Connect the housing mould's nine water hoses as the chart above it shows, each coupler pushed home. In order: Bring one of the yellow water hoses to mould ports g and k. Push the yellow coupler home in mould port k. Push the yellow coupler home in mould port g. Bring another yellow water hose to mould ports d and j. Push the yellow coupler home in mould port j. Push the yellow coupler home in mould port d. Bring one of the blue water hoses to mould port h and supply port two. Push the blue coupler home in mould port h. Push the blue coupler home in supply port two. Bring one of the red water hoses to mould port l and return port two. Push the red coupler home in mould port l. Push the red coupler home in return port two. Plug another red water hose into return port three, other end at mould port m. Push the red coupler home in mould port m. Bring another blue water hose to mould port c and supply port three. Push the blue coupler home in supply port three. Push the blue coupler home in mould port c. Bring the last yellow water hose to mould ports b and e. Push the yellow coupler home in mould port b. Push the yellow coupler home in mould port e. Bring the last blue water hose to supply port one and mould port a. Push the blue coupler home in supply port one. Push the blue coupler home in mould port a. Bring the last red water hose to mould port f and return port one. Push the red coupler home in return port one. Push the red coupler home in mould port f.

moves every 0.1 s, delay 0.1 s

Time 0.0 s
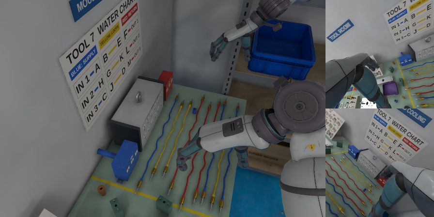C547 R573651465500600500400500506119t521487652i530630654m506630655e696550507 L531626324500600500600500494119t521513652i530370654m506370654e590636233

hold
R500495500e504507506 L501494500e500500504
R501484500500500501500e510517515 L502483500500500501500e501497509
R501473500500500502500e514522521 L502471500500500502500e504490513
R502468501500500502500e512522521 L503466501500500502500e507485515
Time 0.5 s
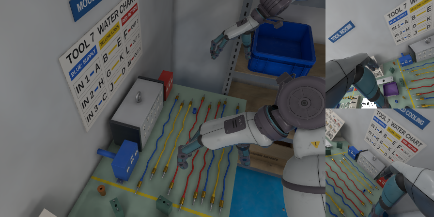C547 R573646464499600500400499506119t521487652i530630654m506630655e698553509 L532621324499600500600501494119t521513652i530370654m506370654e590636234

R502470501e508522519 L503469501e509484515
R500476500e503520515 L500477500e511486515
R499487499500500499500e498511510 L497489500e515492513
R497500500500500498500e493500504 L495503500499500498500e515500512
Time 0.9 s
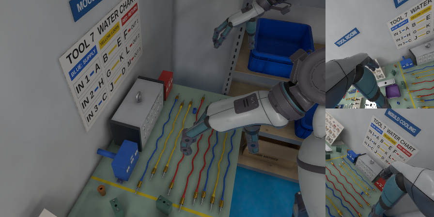C547 R574634465497600500400497506119t521487652i530630654m506630655e702561517 L533609324498600500600502494119t521513652i530370654m506370654e593629240

R498507500500500498500e493498501 L496510500e509507509
Re495501500 L498510500500500498500
hold
hold
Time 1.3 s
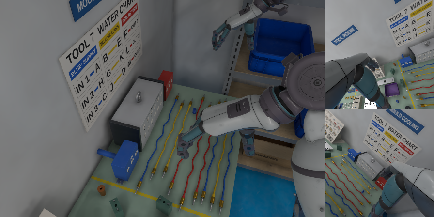C547 R573637465500600500400501506119t521487652i530630654m506630655e700561517 L531613324501600500600499494119t521513652i530370654m506370654e598631244

R501498500500500500500
hold
Li498500500m500510500
Li496500500m500537493
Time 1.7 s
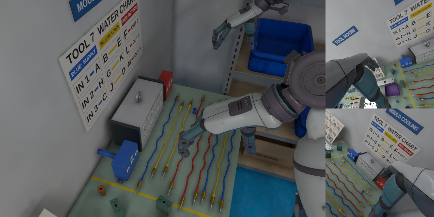C547 R573636465500600500400500506119t521487652i530630654m506630655e700561517 L532611324500600500600500494119t521514652i530370654m506370654e597631244

Li493500499m501564468
R500499500 Li494500499m502561450
Lm503536449
hold
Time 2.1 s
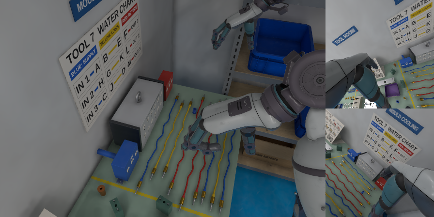C547 R573636465500600500400500506119t521487652i530630654m506630655e700561517 L531611324500600500600500494088t521514652i523371653m507440614e597631244

Lm501502488
Lm500500496
hold
hold
hold
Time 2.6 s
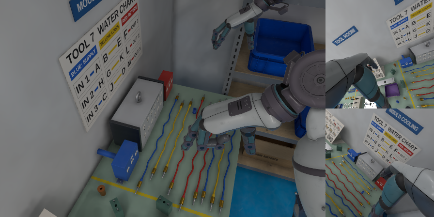C547 R573636465500600500400500506119t521487652i530630654m506630655e700561517 L531611324500600500600500494085t521514652i522371653m508445593e597631244

Rm500499500
Ri498500500m500485501
Ri495500500m500447484
Ri493500499m502430455
Ri494500499m503446446
Rm502477460
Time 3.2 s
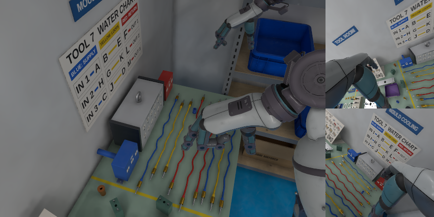C547 R573636465500600500400500506096t521486652i525629653m506577637e700561517 L531611324500600500600500494085t521514652i522371653m508445593e597631244

hold
Rm500498492
Rm500500494
hold
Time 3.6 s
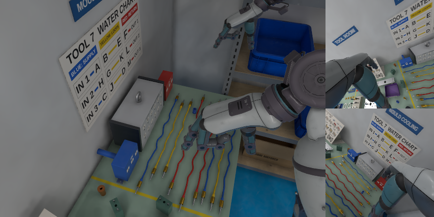C547 R573636465500600500400500506085t521486652i522629653m508554597e700561517 L531611324500600500600500494085t521514652i522371653m508445593e597631244

hold
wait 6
B500501499
B502503497
B504507494
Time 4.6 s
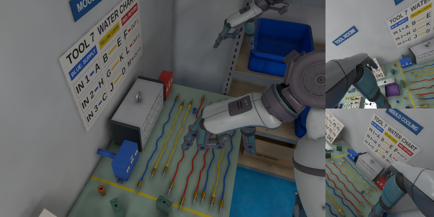C547 R573636465500600500400500506085t521486652i522629653m508554593e700561517 L531611324500600500600500494085t521514652i522371653m508445593e597631244

B506511490
B507515486
B509518483
B511521480
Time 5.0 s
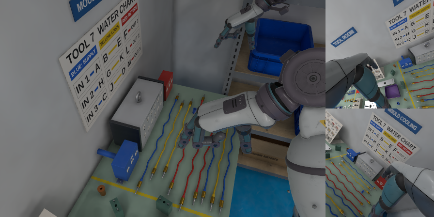C547 R574636464500600500400500509085t521486652i522629653m508554593e703561512 L528611325500600500600500491085t521514652i522371653m508445593e590631243

B513524477
B514527473
B516530471
B517533468
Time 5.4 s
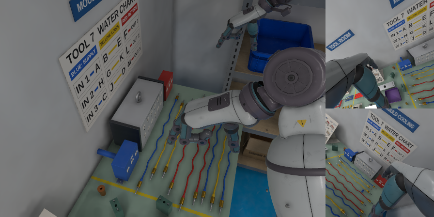C547 R576636463500600500401500515085t521486652i522629653m508554593e707561504 L522611327500600500599500485085t521514652i522371653m508445593e580630241

B519535467
B520537465
B521538463
B521539462
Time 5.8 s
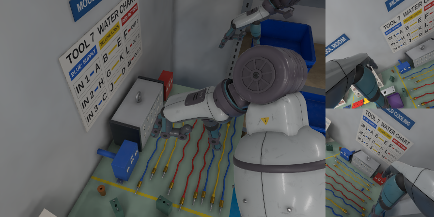C547 R579636461500600500403500525085t521486652i522629653m508554593e714561486 L511611331500600500597500475085t521514652i522371653m508445593e557630240

B522540461
R500500500 B522541461
B522542460
B522541460
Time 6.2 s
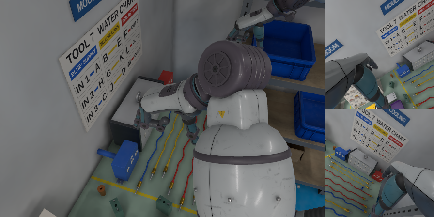C547 R581636459500600500406500535085t521486652i522629653m508554593e718561473 L501611336500600500594500465085t521514652i522371653m508445593e541630240

B522541460
B522540461
B521539463
B520537465
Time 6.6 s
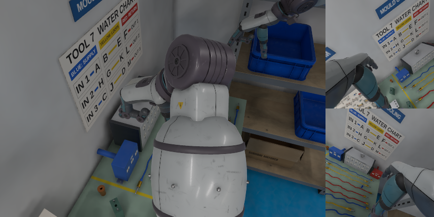C547 R584636455500600500411500546085t521486652i522629653m508554593e722561450 L489611343500600500589500454085t521514652i522371653m508445593e515630244

B519535466
B518533468
B517531470
B515529473
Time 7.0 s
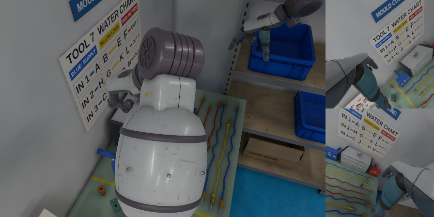C547 R586636453500600500415500553085t521486652i522629653m508554593e722561438 L482611349500600500585500447085t521514652i522371653m508445593e501630248

B513526475
B511523478
B510519481
B508515485
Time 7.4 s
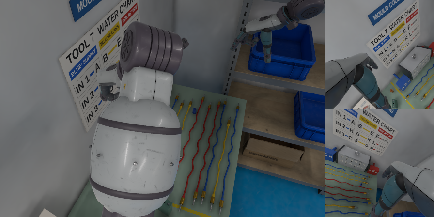C547 R587636451500600500419500559085t521486652i522629653m508554593e722561426 L476611355500600500581500441085t521514652i522371653m508445593e488631252

B506512489
B504509492
B503505496
hold
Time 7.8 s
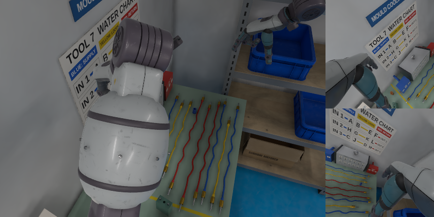C547 R588636450500600500422500562085t521486652i522629653m508554593e722561420 L473611358500600500578500438085t521514652i522371653m508445593e482631255

hold
hold
hold
hold
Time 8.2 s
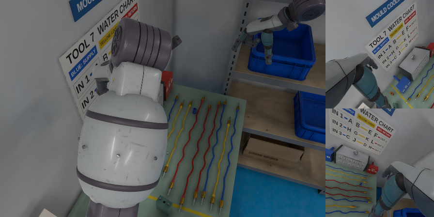C547 R588636450500600500422500562085t521486652i522629653m508554593e722561420 L473611358500600500578500438085t521514652i522371653m508445593e481631255

hold
hold
hold
hold
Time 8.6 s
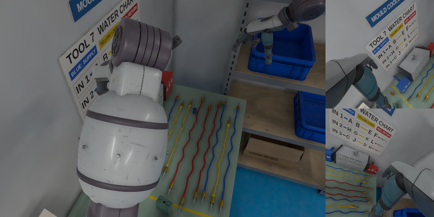C547 R587636449500600500422500562085t521486652i522629653m508554593e722561420 L473611358500600500578500438085t521514652i522371653m508445593e481631255

hold
hold
hold
hold
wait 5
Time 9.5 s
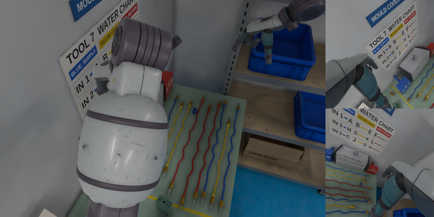C547 R588636450500600500422500562085t521486652i522629653m508554593e722561420 L473611358500600500578500438085t521514652i522371653m508445593e481631255

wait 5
R501501502
R503502505
R505504508501500500500e505513501
R506506510e508518501
R507509512501501501500e508521501
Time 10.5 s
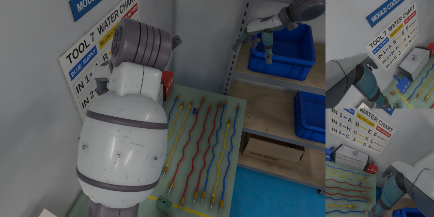C547 R589636451500600500422500562085t521486652i522629653m508554593e723563420 L473611358500600500578500438085t521514652i522371653m508445593e481630255

R508511514501501500500e507525502
R508511515502501500500e510529501
R508515515502500500500e509532501
R507519516502500500500e507537502
